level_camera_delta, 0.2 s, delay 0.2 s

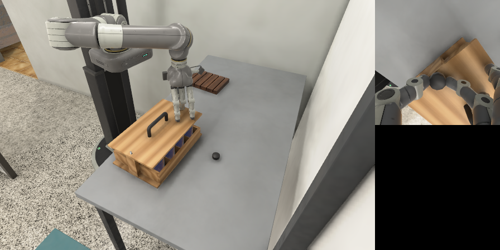R -31 599 830, 0 100 0, 25 0 -97, 26, tips 0 -26 176, 30 94 176, 0 24 178, -30 95 177. Base. Camera 741, 0 66 75, 100 0 0

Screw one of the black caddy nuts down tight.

R499499500500480500507t500496500i500500500m500504500r500500500 B500500500
